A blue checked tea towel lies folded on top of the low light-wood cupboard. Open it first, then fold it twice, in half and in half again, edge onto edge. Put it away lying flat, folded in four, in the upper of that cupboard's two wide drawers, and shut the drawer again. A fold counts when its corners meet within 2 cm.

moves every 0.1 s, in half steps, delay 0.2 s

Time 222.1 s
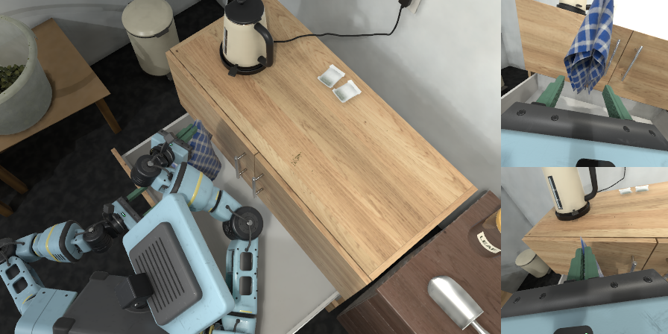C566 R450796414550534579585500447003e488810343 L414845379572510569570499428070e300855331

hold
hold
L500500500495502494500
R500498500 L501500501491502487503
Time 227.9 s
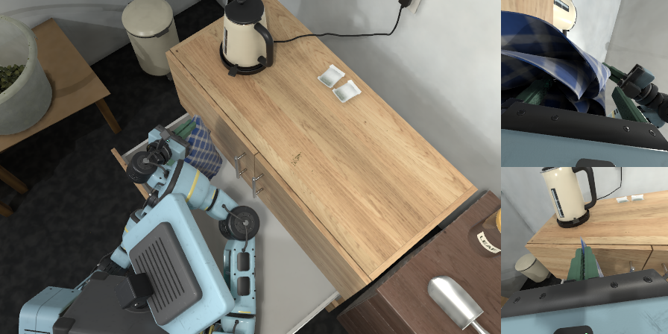C566 R450789414553531579583500444003e485806343 L443823404550426544444433451107e371893324

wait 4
L492494500
L486488500
L484486498
L487486498499500501500
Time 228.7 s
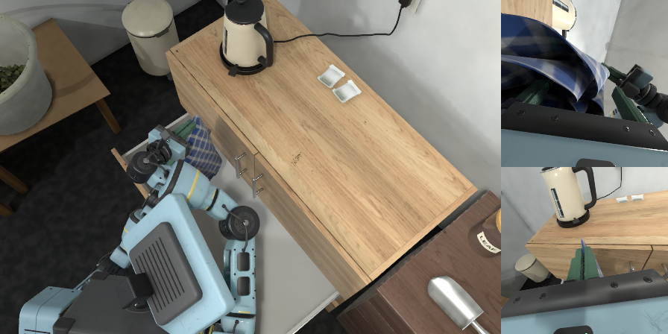C566 R450789414553531579583500444003e485806343 L442822404550426544444433451107e370894325

L492492500
hold
hold
hold
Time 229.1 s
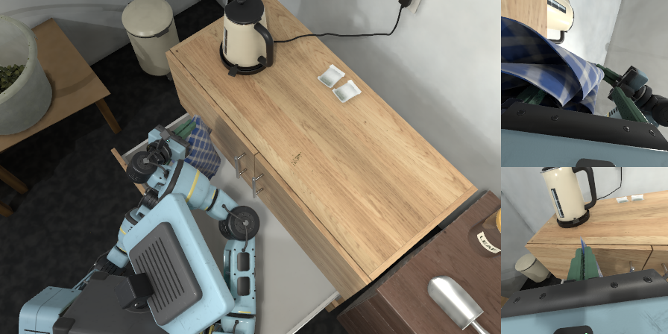C566 R450789414553531579583500444003e485806343 L440820404551426545445432451107e368893325

hold
hold
hold
hold
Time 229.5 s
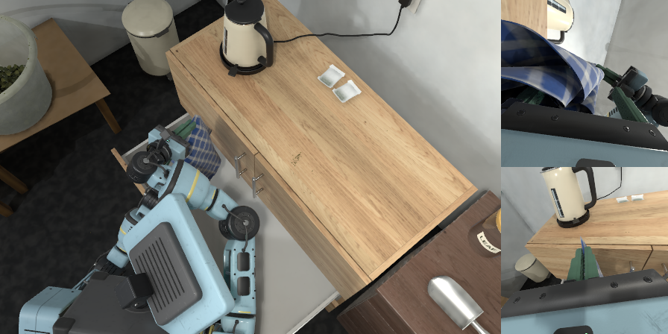C566 R450789414553531579583500444003e485806343 L439820404550426545445433451107e368893325

hold
hold
hold
hold
hold
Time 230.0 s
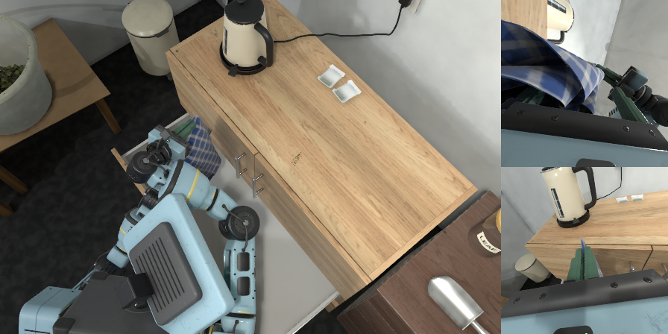C566 R450789414553531579583500444003e485806343 L440820404550426545445433451107e368893325

R506516503497500503500 L490506493497500506497
R512534507496500504500 L478514485491500511493
R515542510494500505500 L474518484490500512500
R515542510493500504500 L476516484490502512489
R515542510490498507500 L479514487487502515500
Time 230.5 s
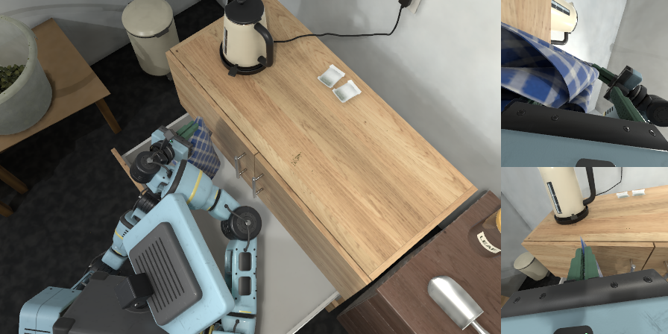C566 R452794415552534578583500445003e487809343 L436822402554431548448428454100e363895324

R514544512488496508500 L482510490484500518488
R512544510488496508500 L485508490484502518500
R514542509490498507500 L485506490485502517493
R512536510490498507500 L485504492487502515500
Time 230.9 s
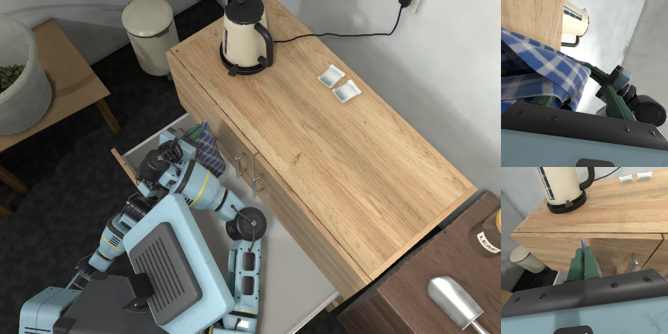C566 R455804418549543576584500446003e490814344 L432825399562443554457418463077e352896323

R510528507491498505500 L489504494490502512500
R506516503 L494502497494500508500
hold
R500500500 L500500500500500500500
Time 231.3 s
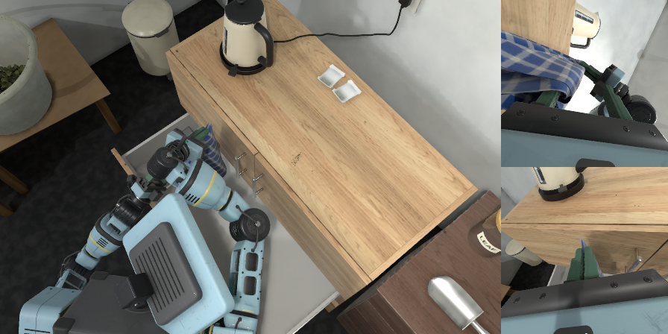C566 R458811419545550574585500447003e492818344 L429826398568455558466411471070e341892326

hold
hold
hold
hold
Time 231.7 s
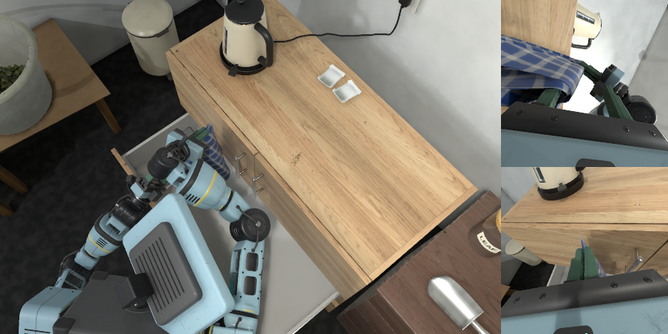C566 R458811420545550574585500447003e493819344 L429826398568456558466410471070e340892326

hold
hold
hold
hold
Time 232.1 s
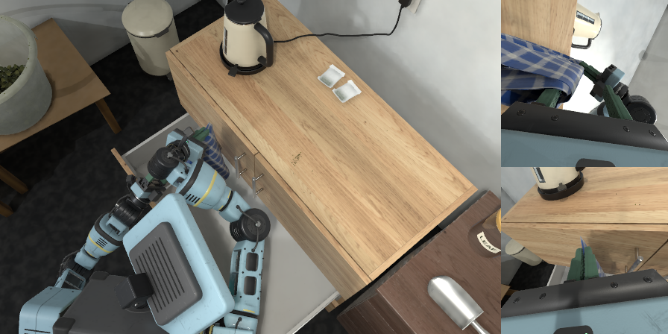C566 R458811420545550574585500447003e493819344 L429826398568456558466410471070e340892326

hold
hold
hold
hold
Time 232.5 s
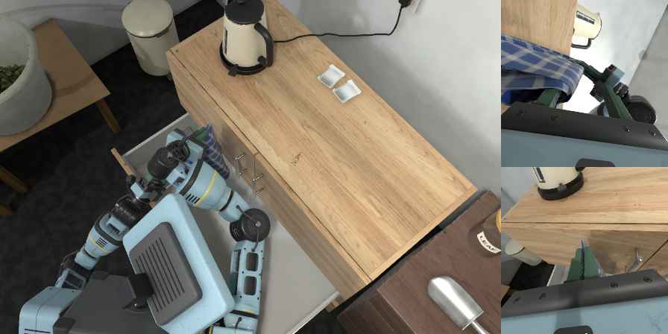C566 R458811420545550574585500447003e493819344 L429826398568456558466410471070e340892326

hold
hold
hold
hold
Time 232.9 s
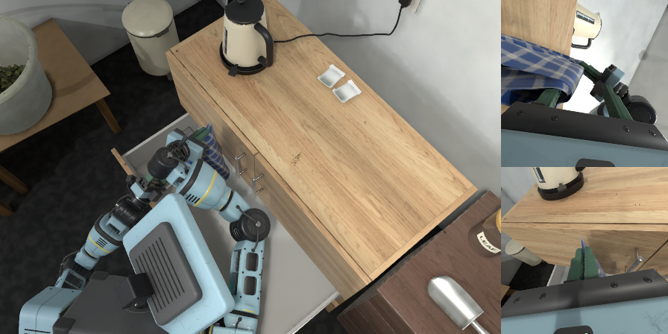C566 R458811420545550574585500447003e493819344 L429826398568456558466410471070e340892326

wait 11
L499500501490506493497
L497500506481512485500
L497502506477514481500
L497502506475516479500e510506493
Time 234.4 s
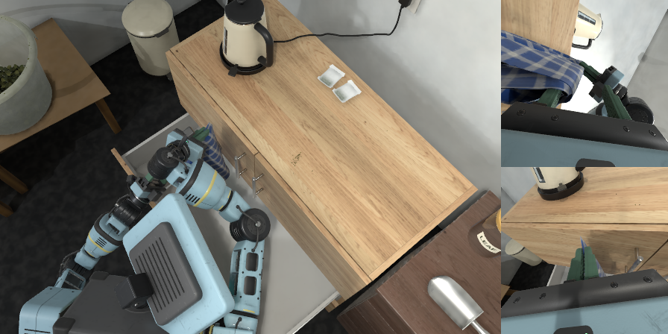C566 R458811420545550574585500447003e493819344 L429826398569456558462410477067e340892326

L497502506474516481500
L494500505474514481496
L494502505475514479500
L497502506475516479500
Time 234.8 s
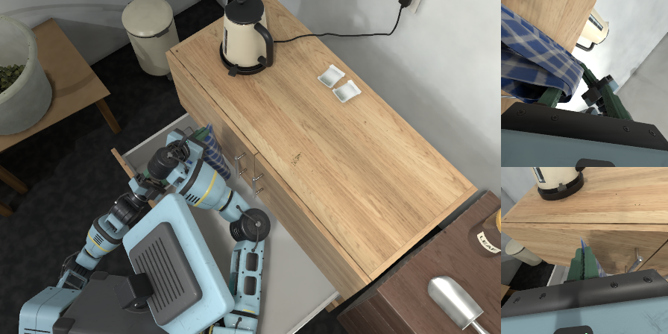C566 R458811420545550574585500447003e493818344 L428826399569457559448414499063e342892325

L497502506474516481500
L496502507475514482497
L496502504481510485500
L497502503486508488500
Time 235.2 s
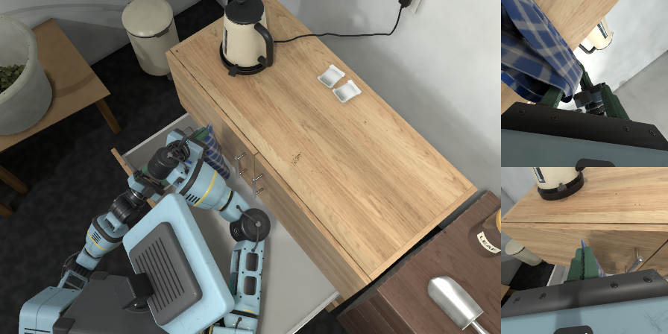C566 R458811420545550574585500447003e493819344 L428827400570459559437425522060e342893325

L499500501493506493500
L499500501497502497500
L500500500
hold
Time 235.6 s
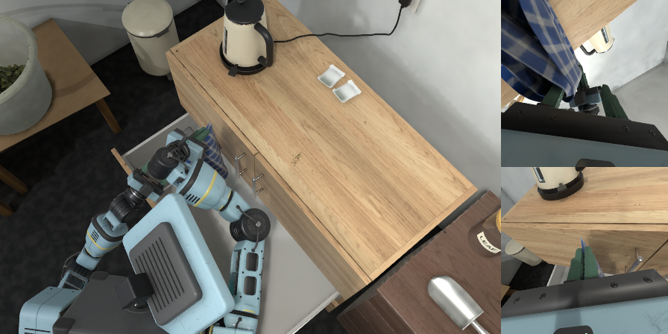C566 R458811420545550574585500447003e493819344 L427827401570459559433432532060e342893325

hold
hold
hold
hold
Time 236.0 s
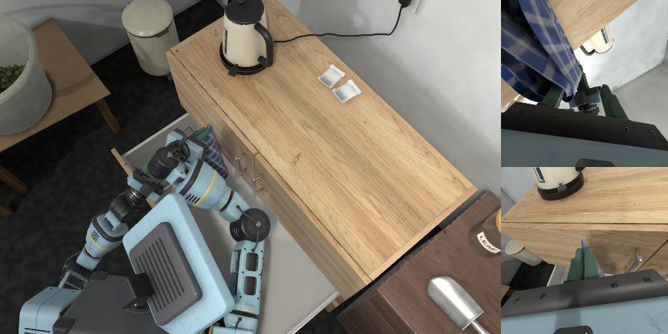C566 R458811420545550574585500447003e493819344 L427827401570459559433432531060e343893325

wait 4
R501506501491500505500 L503494494504496510500
R501514501483502511500 L503490489509492519500
R501518501478502515500 L503488486513492523500
R500520503477502516500 L503488486513492526500
R503520503474504516500 L503486486513490526500
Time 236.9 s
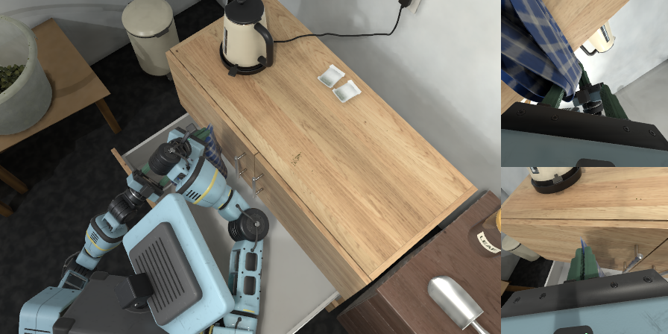C566 R458813420544556570585500447003e491818344 L428826400571462560437427527060e343893325

R501520501474504516500 L505486485513490526500
R500520500477502516500 L505488485513490526500
R501518501478502515500 L503488486513490526500
R501514501481502512500 L503490489511494520500
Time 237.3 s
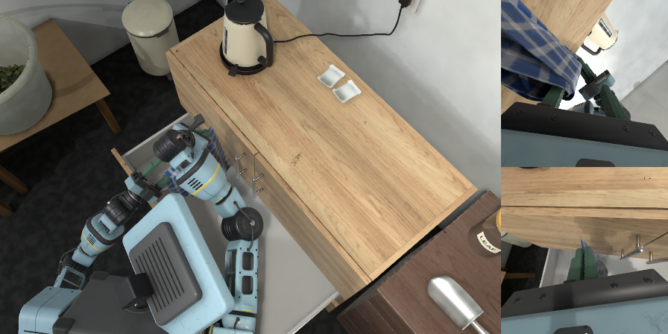C566 R458818420536575555583500445003e487816344 L428823396573470561453412513060e340890329

R500510500486502508500 L500492492507496513500
L502496496504498507500
hold
L500500500
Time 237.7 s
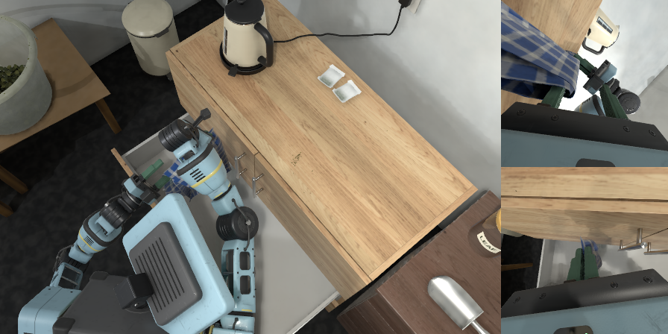C566 R458820421531584545583500444003e484814344 L429821394574476563465406505060e338886332

hold
hold
hold
hold
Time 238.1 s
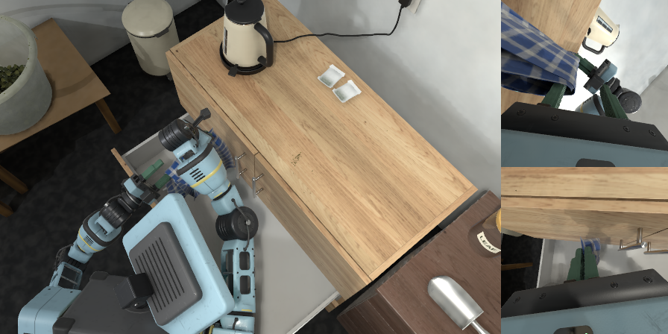C566 R458820421531584545583500444003e483814344 L429821394574476563466406504060e338886332

hold
hold
hold
hold
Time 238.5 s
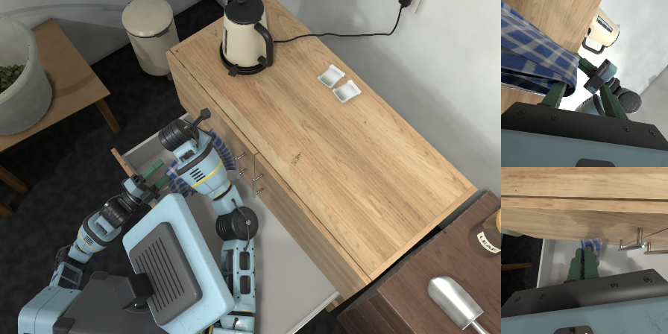C566 R458820421531584545583500444003e483814344 L429821394574476563465406504060e338886332

hold
hold
hold
hold
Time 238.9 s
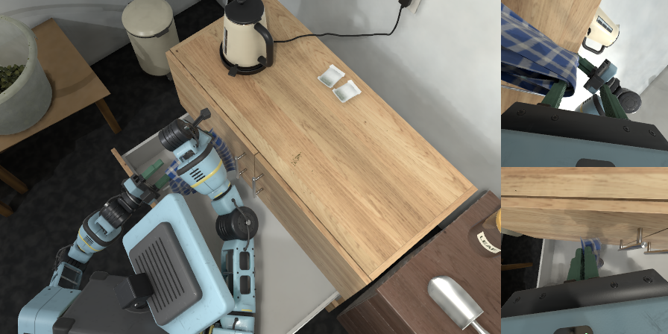C566 R458820421531584545583500444003e483814344 L429821394574476563465406504060e338886332

hold
hold
hold
hold
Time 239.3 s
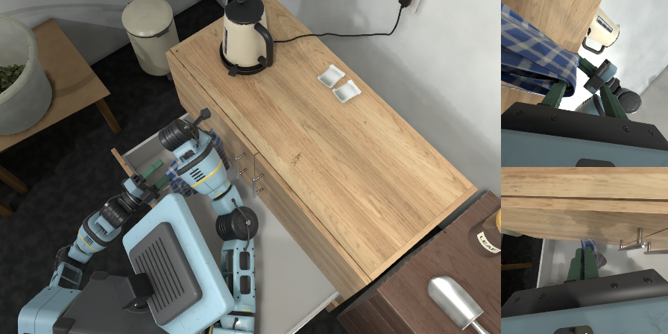C566 R458820421531584545583500444003e483814344 L429821394574476563465406504060e338886332

hold
hold
hold
hold
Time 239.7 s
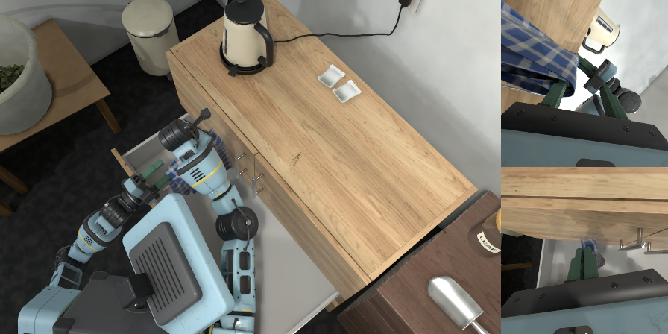C566 R458820421531584545583500444003e483814344 L429821394574476563465406504060e338886332

hold
hold
hold
hold
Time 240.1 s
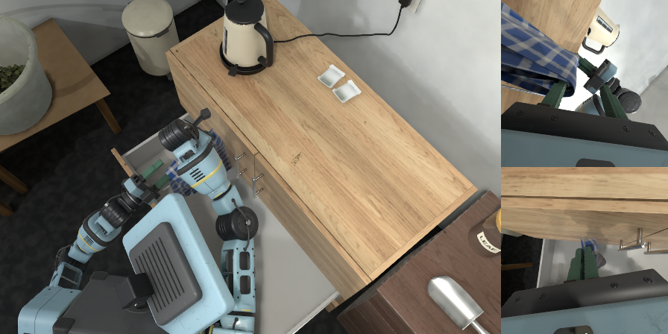C566 R458820421531584545583500444003e483814344 L429821394574476563465406504060e338886332

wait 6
R500496500 L508512503509496497503
R501490501 L517526506519494496504
R501488501 L521532508523494495500
R500488500500502500500 L521532508524496497500
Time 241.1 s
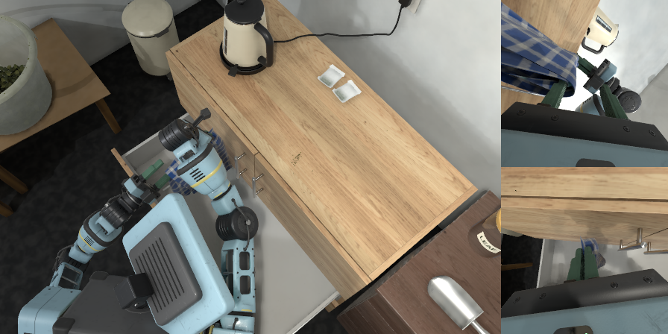C566 R459820421531584545583500444003e483814344 L429821394574475563465406503060e339887331

R500488500 L522532506524496497500
R500488500 L522530509521494496505
R500488500 L525528512519494494500
R500488500 L526528514516496491500
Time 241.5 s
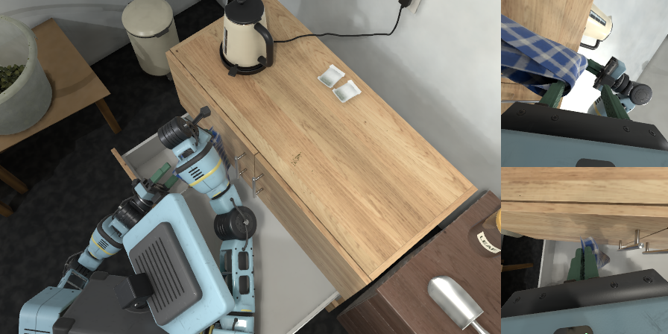C566 R459818421531584545582500443003e482811344 L434829396570460560462409484064e344893325

R500490500 L526528516514496492500
R499490499 L526526516513494493504
R499490499 L526524516513494493500
R501490499 L526524516513496493500
